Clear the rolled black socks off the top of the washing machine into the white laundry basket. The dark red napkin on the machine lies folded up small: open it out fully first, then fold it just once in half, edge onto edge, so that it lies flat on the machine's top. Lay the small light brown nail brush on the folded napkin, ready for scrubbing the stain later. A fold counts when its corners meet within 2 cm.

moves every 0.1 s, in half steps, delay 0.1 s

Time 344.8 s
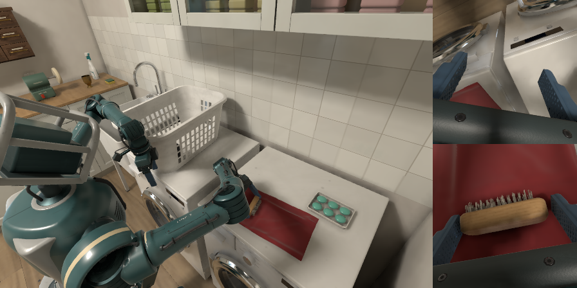C535 R527686393557574465448500415100e502617343 L428646402508600502480500598086e370591453

R500500500500500500494
hold
R500500500500500500494
hold
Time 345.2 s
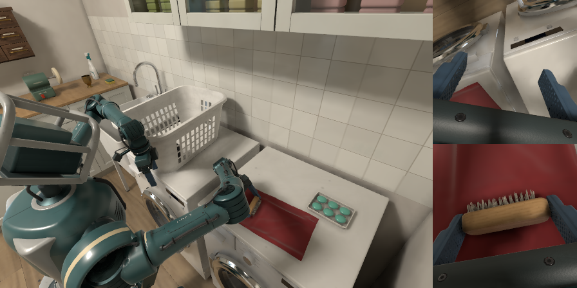C535 R527686393557574465448500415095e502617343 L428646402508600502480500598086e370591453

hold
hold
hold
R500496500502500503500
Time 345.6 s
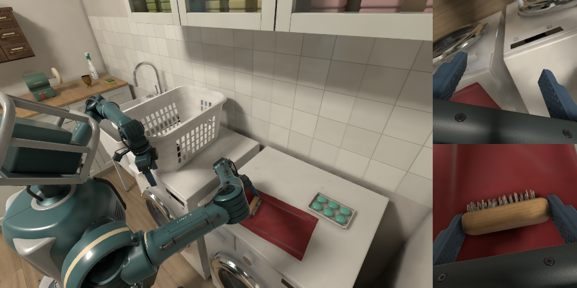C535 R527686393557574465448500415095e502617343 L428646402508600502480500598086e370591453

R500490500506500508500
R502486499511500517500
R502486499514500524500
R500486500517502529500
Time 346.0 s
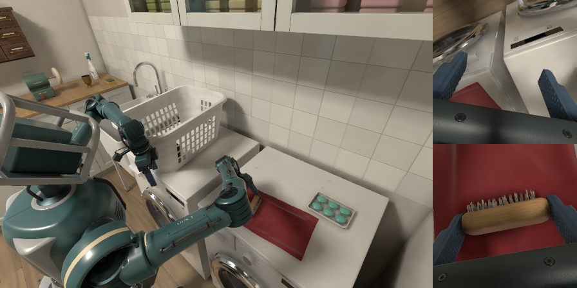C535 R527684393551581469448500415095e504616340 L428646402508600502480500598086e370591453

R501488502520502533500
R501492502521500532500
R500494500521500532500
R498496501520500533500
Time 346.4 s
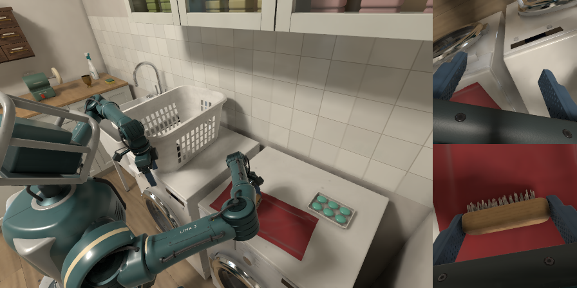C535 R527682393531593482448500415095e507616331 L428646402508600502480500598086e370591453

R500498500520500533500e510506464
R500498500521500532500
R501496502521502532500
R500500500521500534500
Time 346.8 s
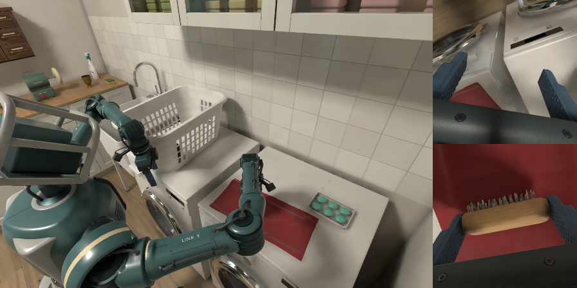C535 R527681393508600496448500415095e509618323 L428646402508600502480500598086e370591453

R500502500521500534500
R500502500521500532500
R500500500521502532500
R500502500520500533500
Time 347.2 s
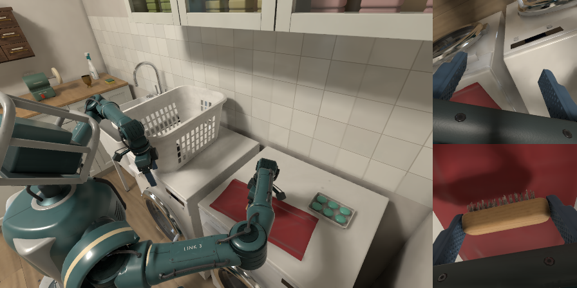C535 R527682393484598511448501415095e511622317 L428646402508600502480500598086e370591453

R500504500520500533500
R498506501520500533500
R498506501520502533500
R498506501518500531500e497524502
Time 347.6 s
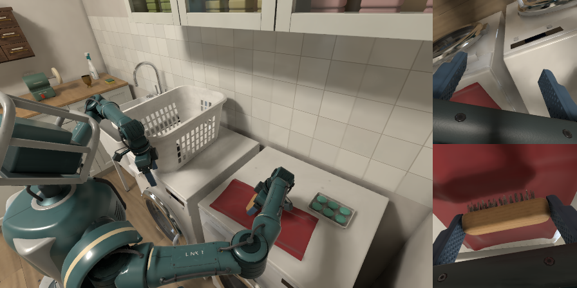C535 R527683393461589524448500415095e511628315 L428646402508600502480500598086e370591453

R500504500519500528500
R501504502515500522500
R500502500510500515500
hold
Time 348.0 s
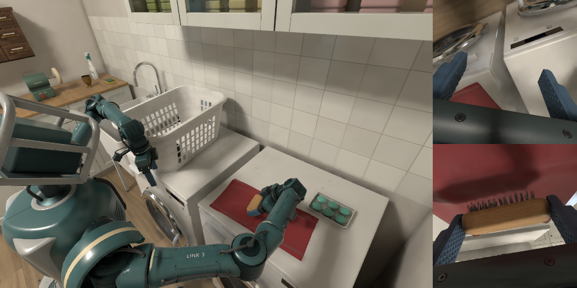C535 R527684394446577534448500415095e510633316 L429646402508600502480500598086e370591453

R500500500
hold
hold
hold
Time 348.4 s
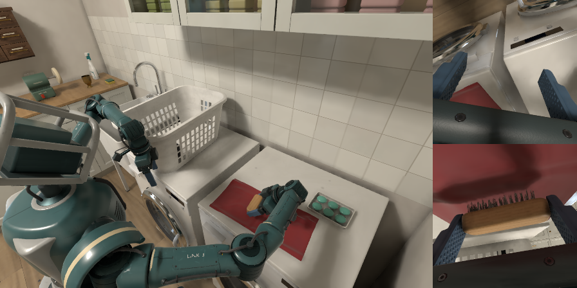C535 R527684394444576535448500415095e510634316 L428646402508600502480500598086e370591453

R500504500
R500506500
R500506500
R500506500
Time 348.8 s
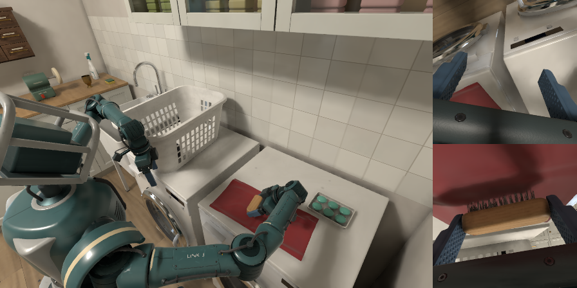C535 R527685394444576535448500415095e510635317 L428646402508600502480500598086e370591453

R500506500
R500506500
R500504500
R500506500
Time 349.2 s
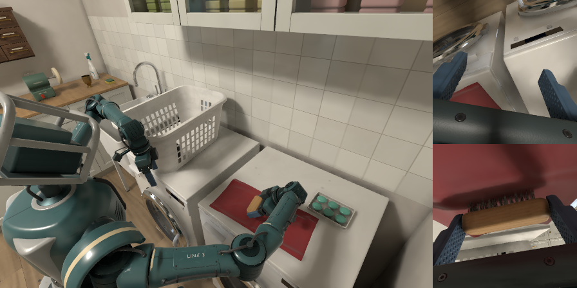C535 R527686394444576535448500415095e510635317 L428646402508600502480500598086e370591453

R500506500
R500500500
hold
hold
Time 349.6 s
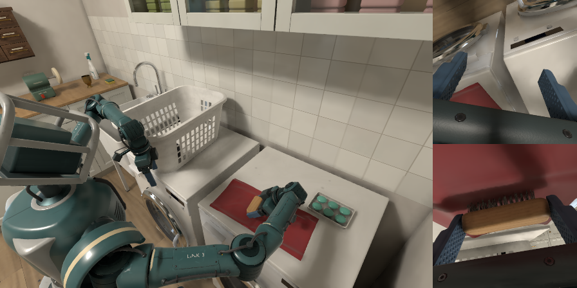C535 R527686394444575535448500415095e510636317 L428646402508600502480500598086e370591453

hold
hold
hold
R500500500500500500516
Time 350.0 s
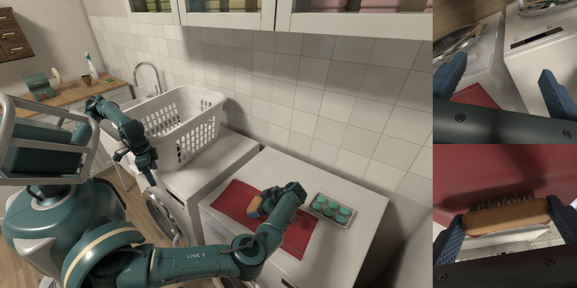C535 R527686394444576535448500415095e510636317 L428646402508600502480500598086e370591453

hold
hold
hold
hold
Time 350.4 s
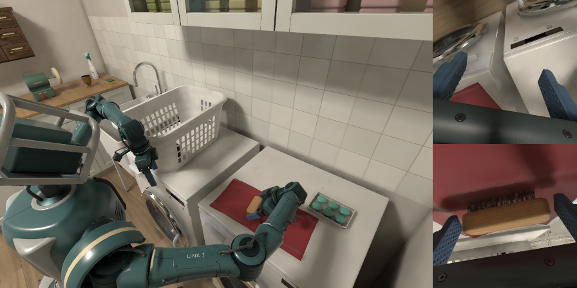C535 R527686394444576535448500415110e510636317 L428646402508600502480500598086e370591453

hold
R503492498
R508482494
R515468490
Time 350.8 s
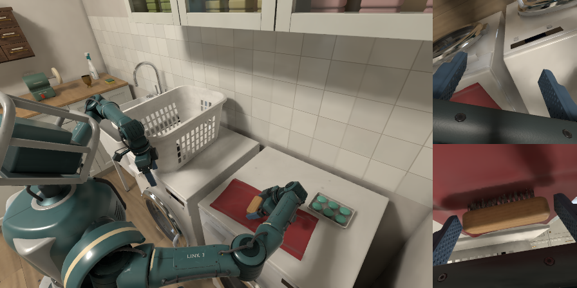C535 R527685393444576535448500415110e510635317 L428646402508600502480500598086e370591453

R517456486497500499500
R519440475495502496500
R520428465493504490500
R515422451489508483500
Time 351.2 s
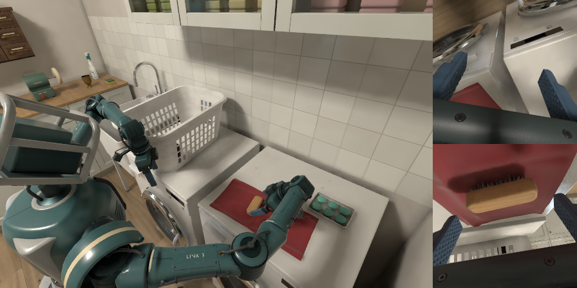C535 R531675389446577533447499415110e511631315 L429646402508600502480500598086e370591453

R509424441487510480500e503450433 Le500500500
R501430430484510480500e497452425
R495436421484512480500e494458422
R488444414482512481500
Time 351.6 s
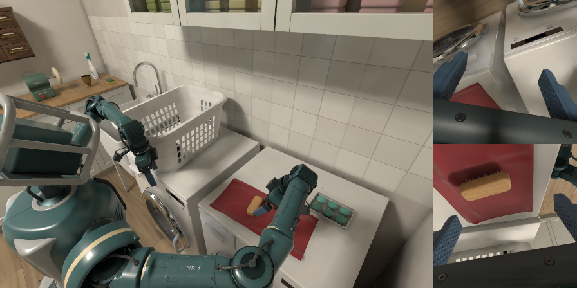C535 R532660376461587529440500420110e511622301 L428646402508600502480500598086e370592453

R485450409485512481500
R484460415486512483500
R484466426487510487500
R489476447489506491500
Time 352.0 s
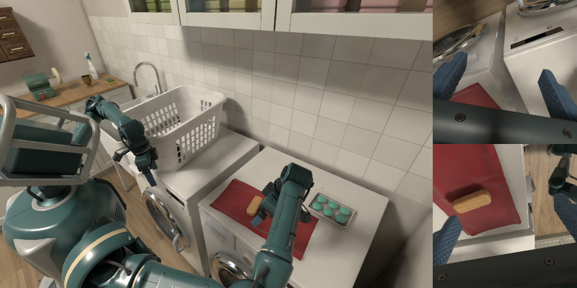C535 R529650358476594522433500426110e508617284 L428646402508600502480500598086e370592453

R494484466493504493500
R496492483
hold
hold
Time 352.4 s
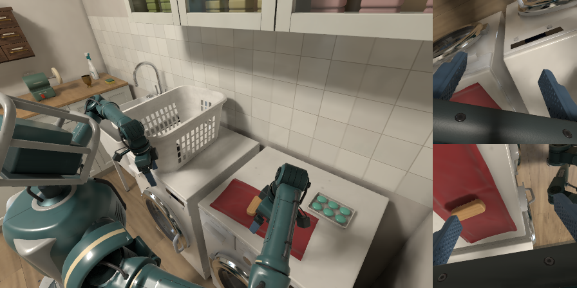C535 R528647352480596519431500428110e505617278 L428646402508600502480500598086e370592453

hold
hold
hold
hold
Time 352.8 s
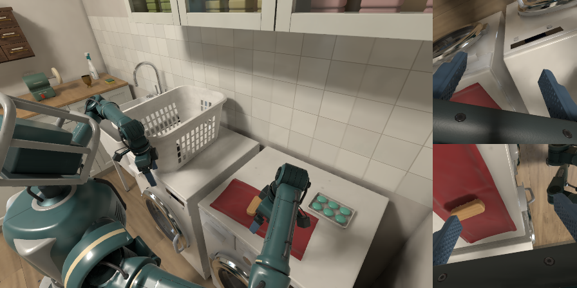C535 R528647352480596519431500428110e505617278 L428646402508600502480500598086e370592453

hold
hold
hold
hold
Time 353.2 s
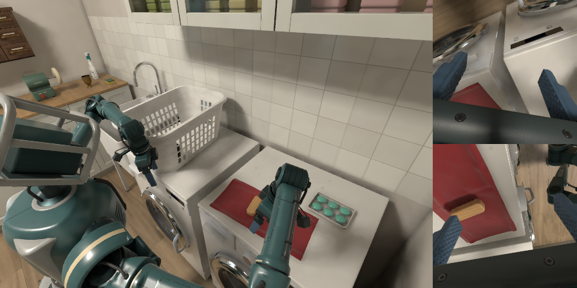C535 R528647352480596519431500428110e505617278 L428646402508600502480500598086e370592453

hold
hold
hold
hold
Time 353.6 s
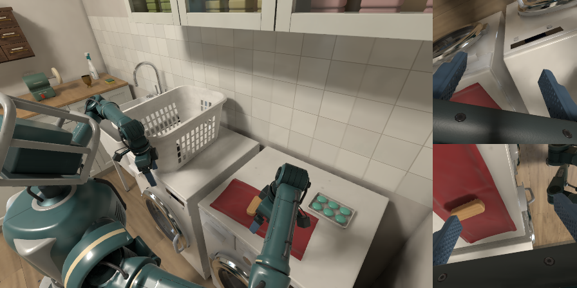C535 R528647352480596519431500428110e505617278 L428646402508600502480500598086e370592453

hold
hold
hold
hold
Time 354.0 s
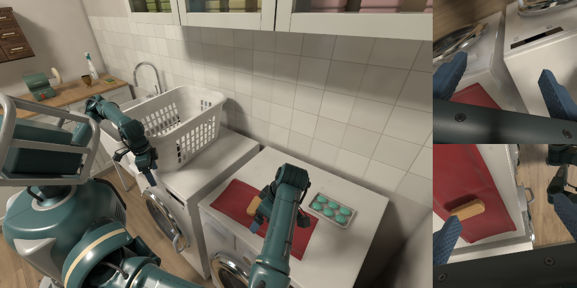C535 R528647352480596519431500428110e505617278 L428646402508600502480500598086e370592453

done
